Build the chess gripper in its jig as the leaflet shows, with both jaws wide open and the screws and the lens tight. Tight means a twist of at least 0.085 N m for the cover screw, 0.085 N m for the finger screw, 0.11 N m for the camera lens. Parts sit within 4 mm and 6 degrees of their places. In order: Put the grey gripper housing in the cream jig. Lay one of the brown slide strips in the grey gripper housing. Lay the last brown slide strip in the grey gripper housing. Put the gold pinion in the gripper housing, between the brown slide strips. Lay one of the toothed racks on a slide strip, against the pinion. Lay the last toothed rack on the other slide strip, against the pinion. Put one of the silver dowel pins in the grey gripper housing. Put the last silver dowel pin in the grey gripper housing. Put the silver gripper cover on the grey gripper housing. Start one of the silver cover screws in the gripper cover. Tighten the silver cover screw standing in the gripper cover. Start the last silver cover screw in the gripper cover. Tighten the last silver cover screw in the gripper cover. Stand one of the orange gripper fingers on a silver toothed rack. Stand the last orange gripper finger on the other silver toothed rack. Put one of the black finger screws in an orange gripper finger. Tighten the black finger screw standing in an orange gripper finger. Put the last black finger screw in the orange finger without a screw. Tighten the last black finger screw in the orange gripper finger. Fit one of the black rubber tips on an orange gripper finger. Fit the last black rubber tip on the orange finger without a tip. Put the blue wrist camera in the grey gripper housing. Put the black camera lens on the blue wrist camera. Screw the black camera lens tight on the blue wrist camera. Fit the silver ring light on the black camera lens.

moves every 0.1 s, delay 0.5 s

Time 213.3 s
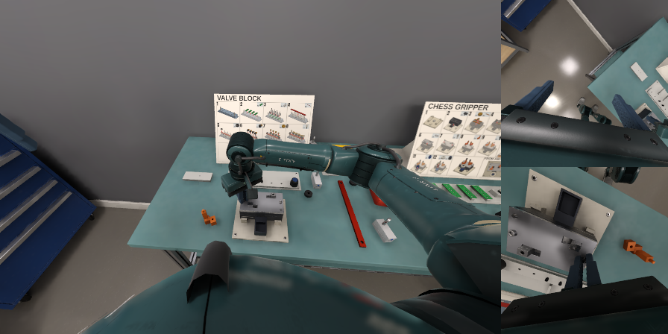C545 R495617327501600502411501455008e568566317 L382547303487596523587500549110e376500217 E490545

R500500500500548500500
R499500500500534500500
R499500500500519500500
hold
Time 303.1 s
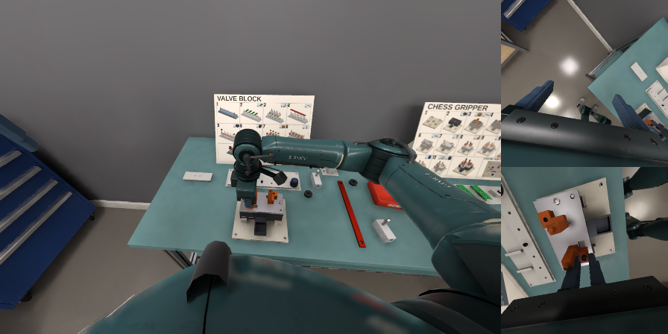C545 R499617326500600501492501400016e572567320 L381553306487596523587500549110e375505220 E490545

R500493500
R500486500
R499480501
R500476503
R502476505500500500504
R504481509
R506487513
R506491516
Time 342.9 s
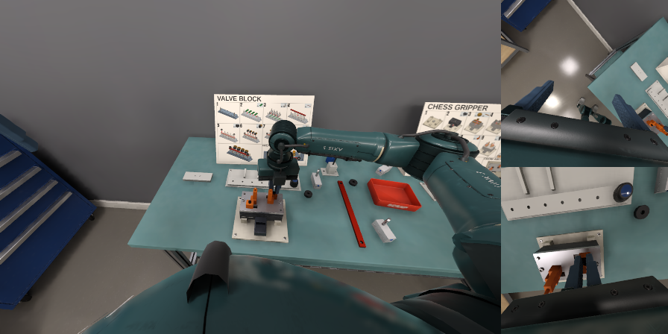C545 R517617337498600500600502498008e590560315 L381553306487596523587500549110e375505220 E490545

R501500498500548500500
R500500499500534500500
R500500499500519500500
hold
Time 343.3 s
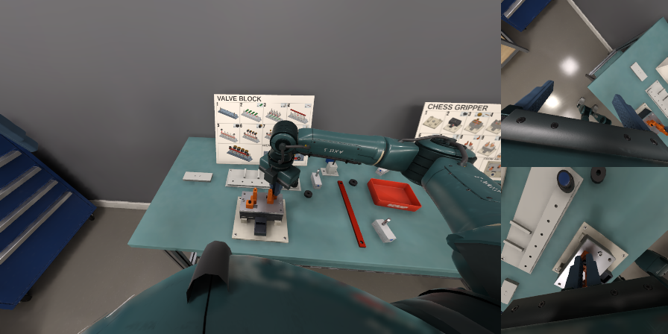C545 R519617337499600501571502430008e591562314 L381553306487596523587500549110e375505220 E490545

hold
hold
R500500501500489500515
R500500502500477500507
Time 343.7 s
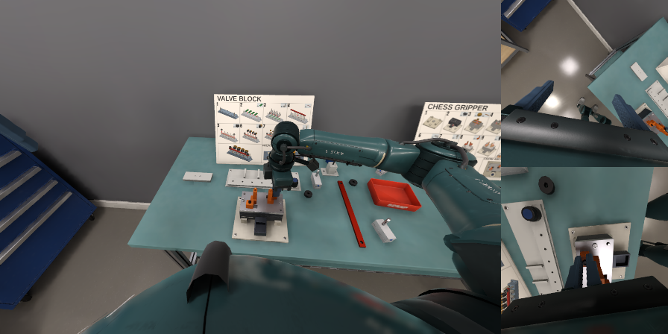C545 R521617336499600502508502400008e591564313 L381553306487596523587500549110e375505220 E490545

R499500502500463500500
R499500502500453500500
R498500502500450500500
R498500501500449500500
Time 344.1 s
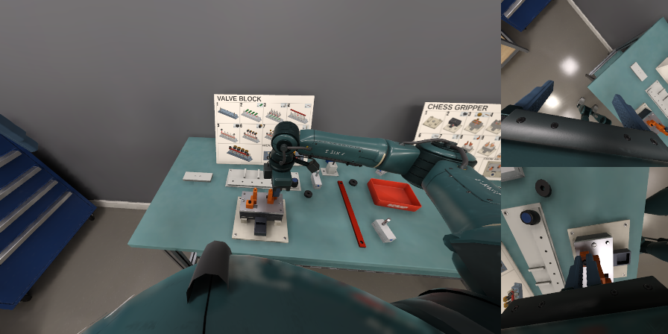C545 R521617335499600502504502400009e591564313 L381553306487596523587500549110e375505220 E490545

R498500501500449500500
R498500501500450500500
R499500501500459500500
R500500500500471500485
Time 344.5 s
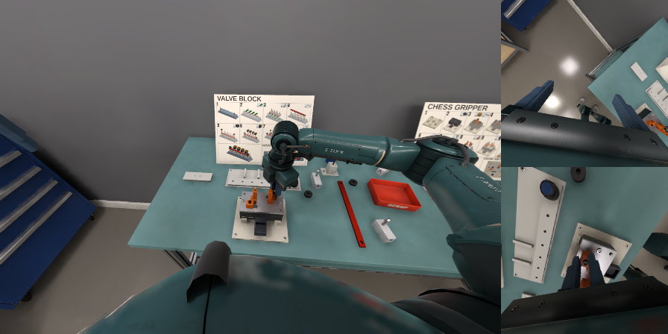C545 R520617337498600501559502419015e591562314 L381553306487596523587500549110e375505220 E490545

R500500500500491500500
R500500499500509500500
R501500499500523500500
R501499500500530500500
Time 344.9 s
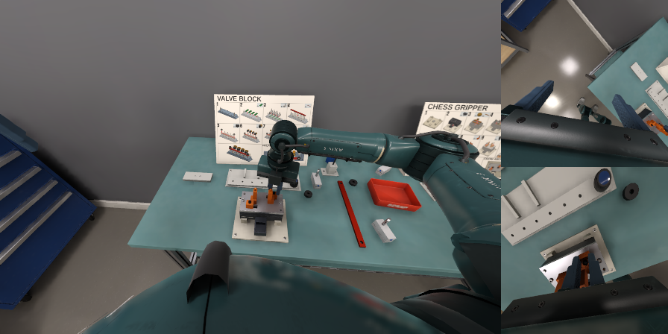C545 R517617338498600500598502480015e590560315 L381553306487596523587500549110e375505220 E490545

R501499499500527500500
R501500499500520500500
R501500500500510500500
R501500500500503500500
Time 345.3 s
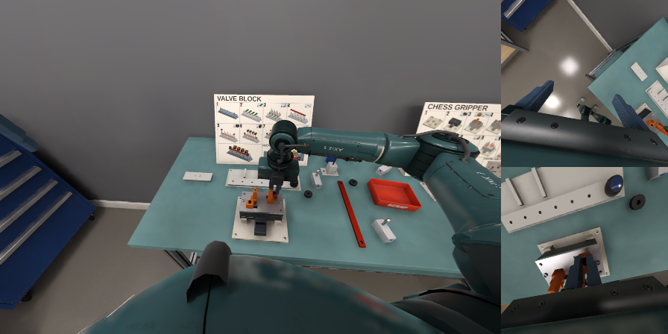C545 R517617337498600500599502485009e590560315 L381553306487596523587500549110e375505220 E490545

hold
hold
R500500500500506500500
R500500500500513500500
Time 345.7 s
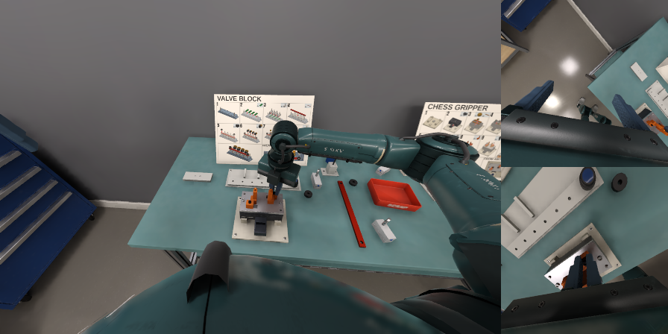C545 R518617337498600500589502454009e591561314 L381553306487596523587500549110e375505220 E490545

R500500499500521500500
R500500499500527500500
R500500499500529500500
R501500499500529500500
R501500499500529501500
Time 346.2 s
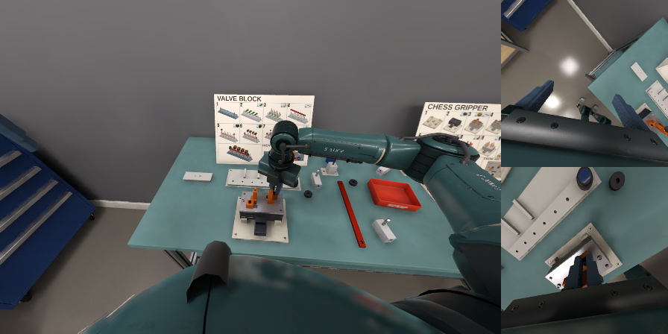C545 R519617337498600501586502448009e591561314 L381553306487596523587500549110e375505220 E490545

R501500499500528501500
R500499499500522500500
R500499500500514500500
R500499500500510500500
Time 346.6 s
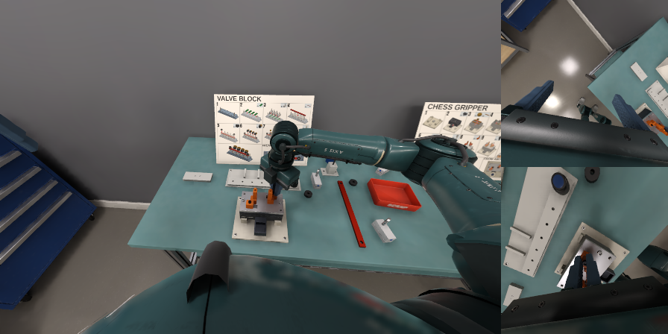C545 R519617337499600501565502424009e591562314 L381553306487596523587500549110e375505220 E490545

R500500500500510500500
R500500500500510500500
R500500500500500500500
hold
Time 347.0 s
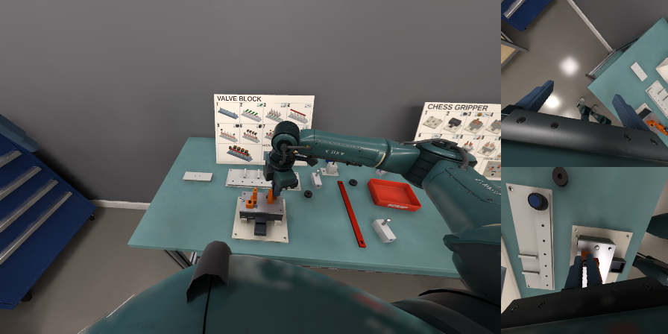C545 R520617336499600501526502404009e591564313 L381553306487596523587500549110e375505220 E490545

hold
hold
hold
R500500500500498500515
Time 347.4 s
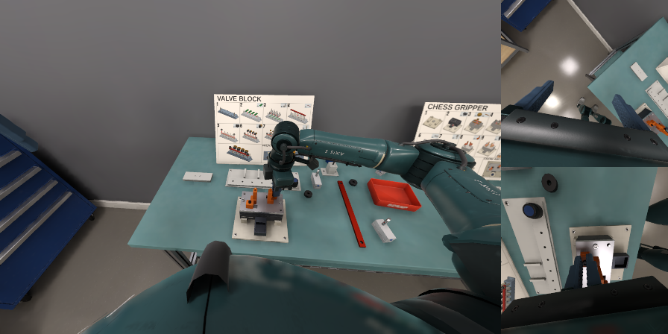C545 R521617336499600501512501401008e591564313 L381553306487596523587500549110e375505220 E490545

R500500500500490500507
R500500501500479500500
R499500502500466500500
R499500502500456500500
R499500502500452500500
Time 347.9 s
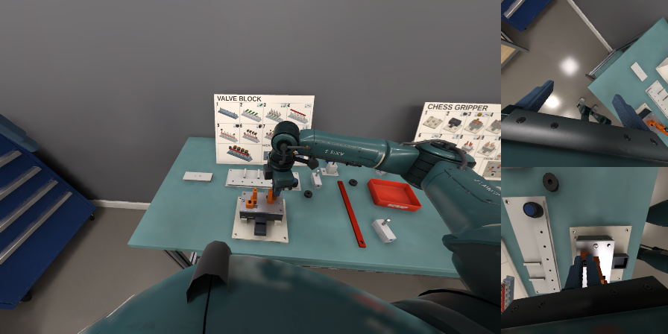C545 R521617336499600501515502401008e591564313 L381553306487596523587500549110e375505220 E490545

R499500501500451500500
R498500501500451500500
R498500500500452500500
R498500500500461500500
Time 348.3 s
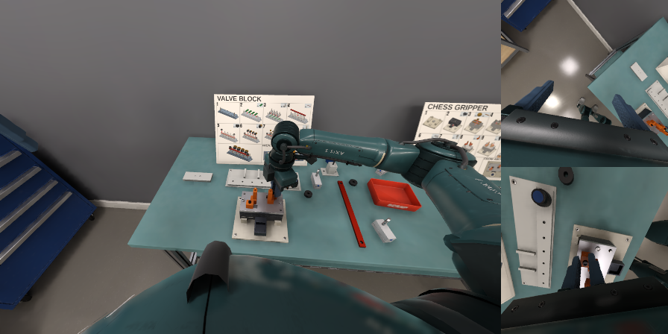C545 R520617336498600501537502407015e591563313 L381553306487596523587500549110e375505220 E490545

R499500500500472500485
R499500500500485500500
R500500500
hold
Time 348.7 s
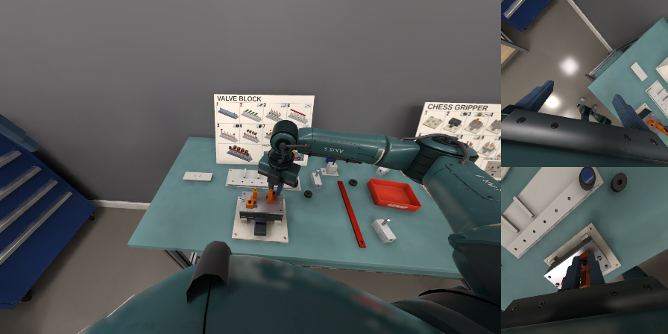C545 R518617338498600500593502462015e591561314 L381553306487596523587500549110e375505220 E490545

R500500500500502500500
R501500500500512500500
R501500500500526500500
R502500500500542500500
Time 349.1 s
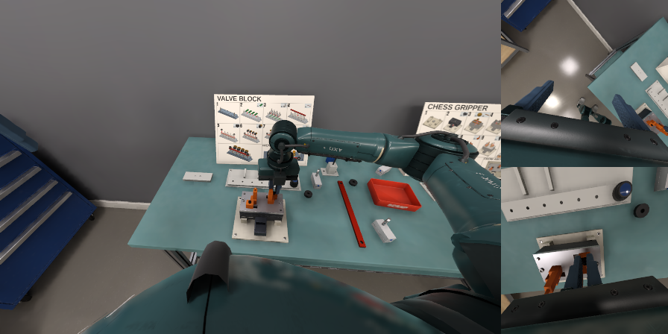C545 R517617337498600499600502505009e590560315 L381553306487596523587500549110e375505220 E490545

R502500499500553500500
R502500498500559500500
R502500498500560500500
R502500498500560500500
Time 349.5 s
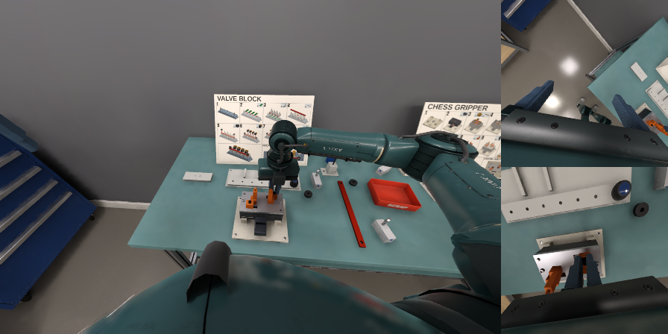C545 R517617337498600499600502502009e590560315 L381553306487596523587500549110e375505220 E490545

R501500498500557500500
R500500498500548500500
R500500499500535500500
R500500499500519500500
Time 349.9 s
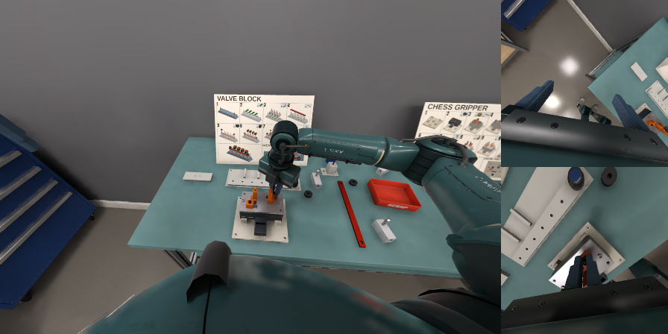C545 R519617337498600500574502432009e591563314 L381553306487596523587500549110e375505220 E490545

hold
R500500500500501500500
hold
R500500500500500500515
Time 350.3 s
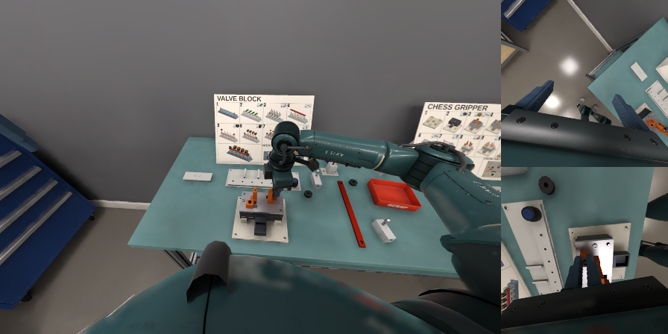C545 R521617335499600502501502400009e591566313 L381553306487596523587500549110e375505220 E490545

R500500500500500500507
hold
hold
hold
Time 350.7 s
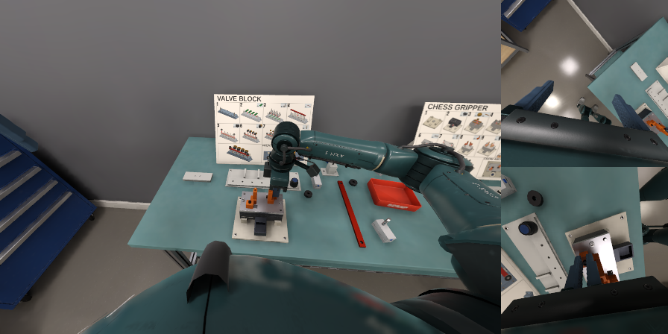C545 R521617335499600502484502401009e591566312 L381553306487596523587500549110e375505220 E490545

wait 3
R500496500
R502491500500501500504e503492501
R514489496500505500500
R530490492500509500504
R543492489500512500500
R550494487500514500504
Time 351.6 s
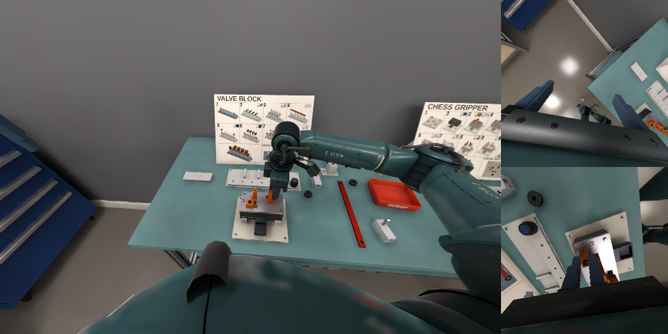C545 R521617335499600502484502401016e591566312 L381553306487596523587500549110e375505220 E490545

R552494488500515500500
R553494488499515500503
R553496488499516500500
R553498487500516500500
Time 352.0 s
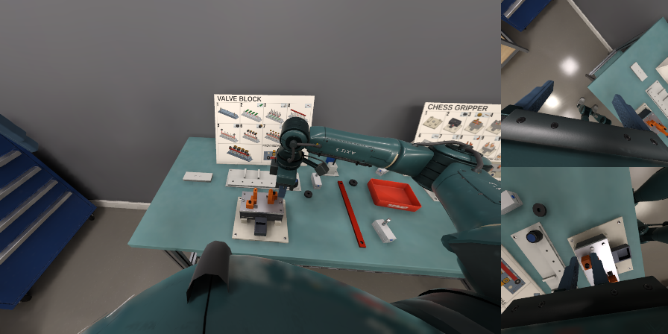C546 R527609328499600502476502403024e597560304 L381550303488596523588500547110e373502217 E490545

R553499487500516499500
R553500487499517499500
R553503487500518500500
R553505486500518500504
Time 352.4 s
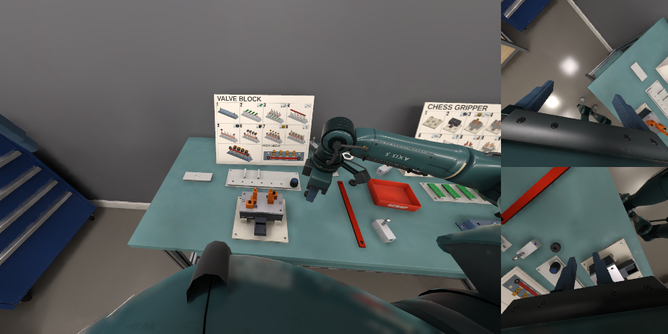C545 R550610328499600502457502410031e616557294 L381553306487596523587500549110e375505220 E490545

R553506486500518500500
R552506487500518500500
R553507487500518499497e501483466
R553506487500518499500
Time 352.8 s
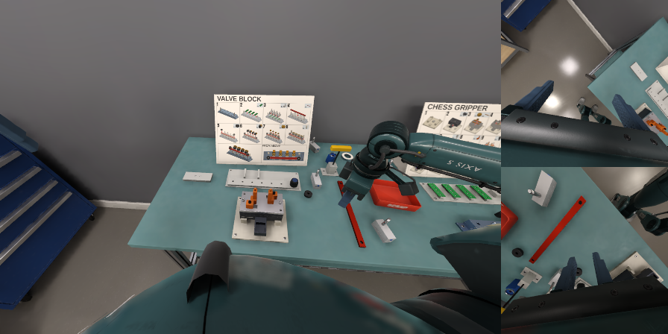C545 R573609322500600502436501423031e628548274 L381553306487596523587500549110e375505220 E490545

R554505487500518500500
R554505486499517500500
R552505486500517500500
R551505487500518500500e498495486
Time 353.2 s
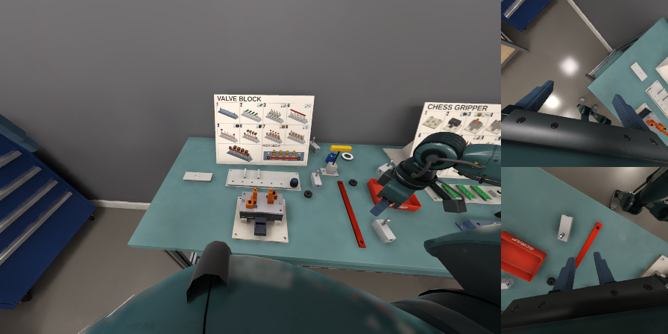C545 R596612316500600502417501444035e632536255 L381553306487596523587500549110e375505220 E490545

R552506487500518499500e499499490
R552508487500517499500e499499494
R551510487500516500500e500501499
R551512487500515500500e501504502
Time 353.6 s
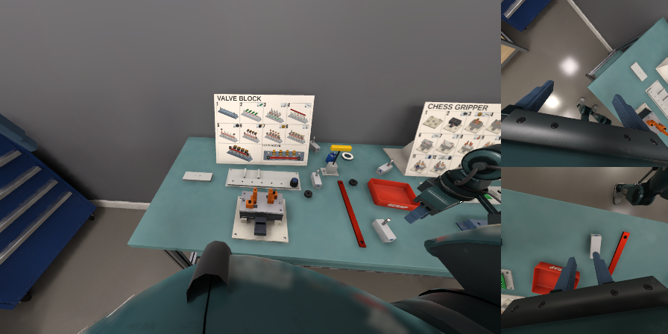C545 R619614310501600501405501468032e631530244 L381553306487596523587500549110e375505220 E490545

R551513488500514499500e502507507
R552514489500514499500e503511512
R552514488500513499500e503514514
R551515488500513499500
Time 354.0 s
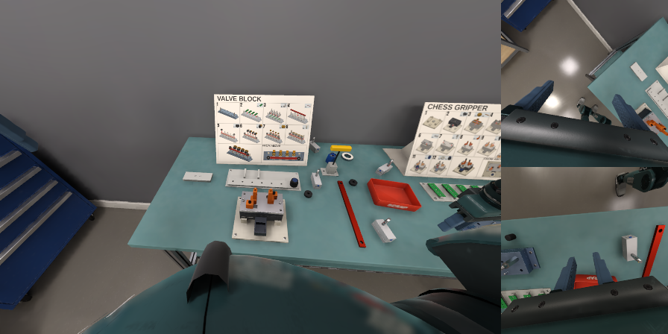C545 R638617305501600501400501490032e631529239 L381553306487596523587500549110e375505220 E490545

R545515489500512500500
R538513491500510500500
R526508494500506499500
R515504497500503499500
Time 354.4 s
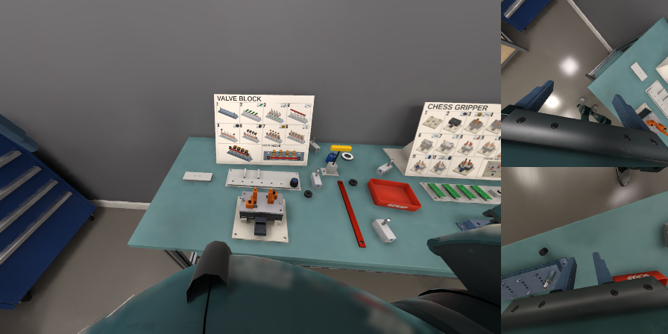C545 R663623299501600500401501516032e632532242 L381553306487596523587500549110e375505220 E490545

R507501499
hold
hold
hold
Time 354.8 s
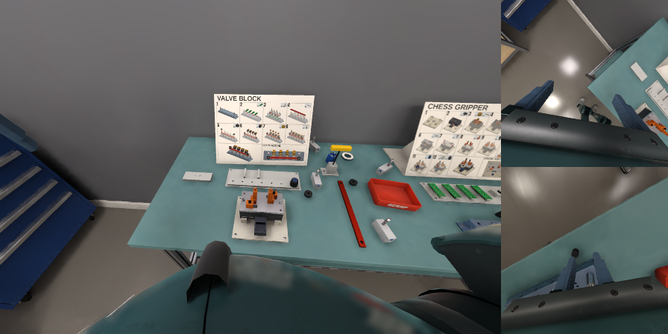C545 R682629294501600500406501533032e632539252 L381553306487596523587500549110e375505220 E490545

hold
R500501500500501500500
hold
R500500500500500500500
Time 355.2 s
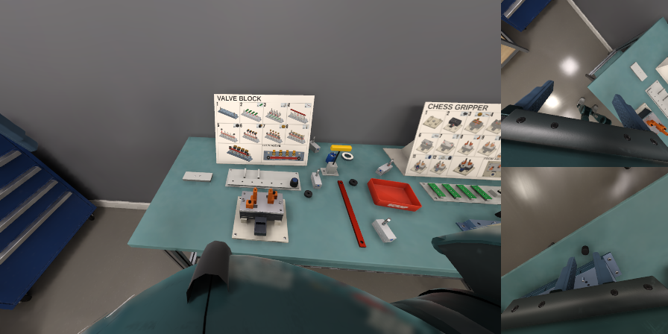C545 R687629293502600500407501536032e632541255 L381553306487596523587500549110e375505220 E490545

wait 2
R499504500
R498509500
R498514499
R498516499
R499515499
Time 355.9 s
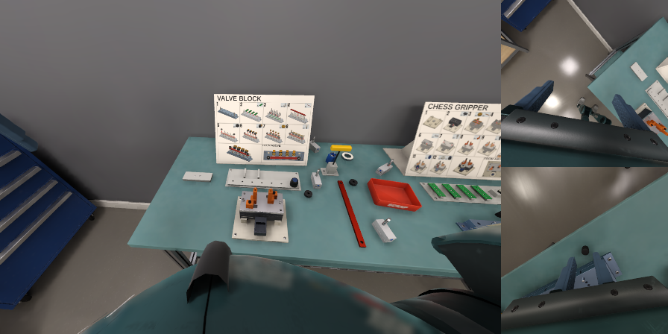C545 R687630293502600500407502536032e632541255 L381553306487596523587500549110e375505220 E490545

R500513500
R500508500
R500505500
hold
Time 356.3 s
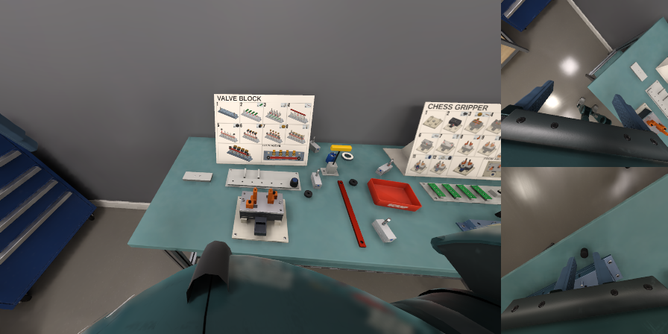C545 R686633293502600500407502536032e632542257 L381553306487596523587500549110e375505220 E490545

hold
hold
R500500500500500500468
hold
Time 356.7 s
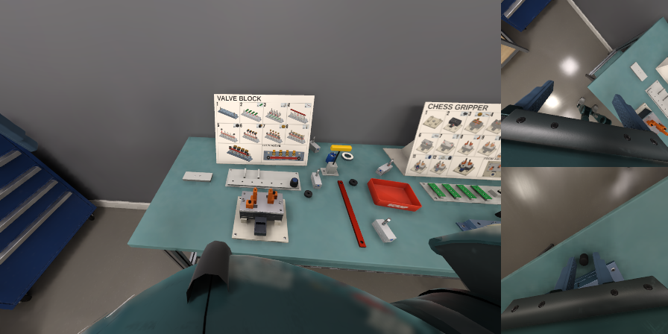C545 R686639293502600500407502536032e632544260 L381553306487596523587500549110e375505220 E490545

hold
hold
hold
hold
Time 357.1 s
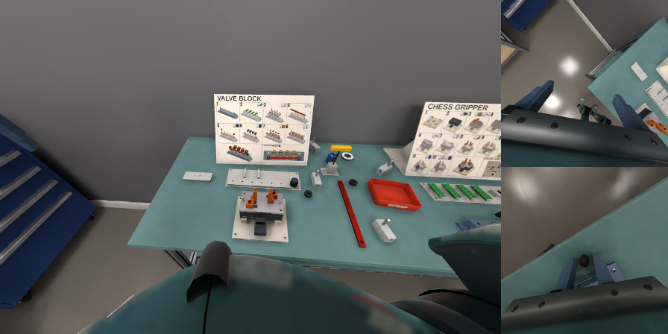C545 R686639293502600500407502536032e632545260 L381553306487596523587500549110e375505220 E490545

hold
hold
R493493501500498500500
R484485503500495500500
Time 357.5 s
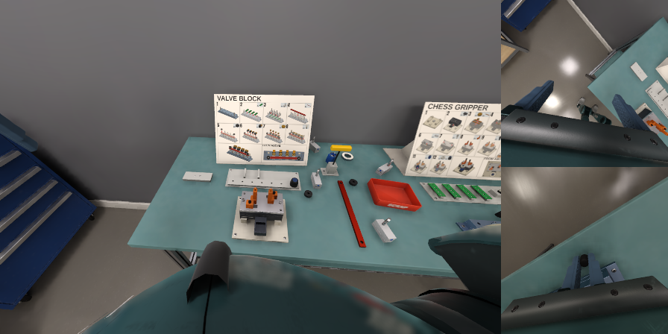C545 R686639293502600500407502536015e632545260 L381553306487596523587500549110e375505220 E490545

R469478505500490500500
R456475508500485501500
R450474510500483500500e498481467
R448475510500482500500e497483474
R448477511500482501500e496485480
R448479512499482501500e497489488
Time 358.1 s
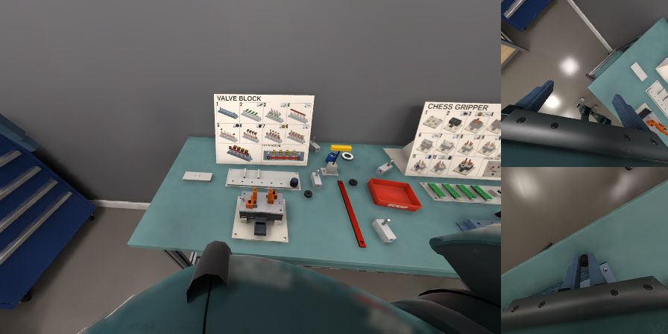C545 R682636293502600500406502533015e632541255 L381553306487596523587500549110e375505220 E490545

R449481513500482501500e498494493
R449482513500481501500
R448484512499480501500
R446486511499479501500
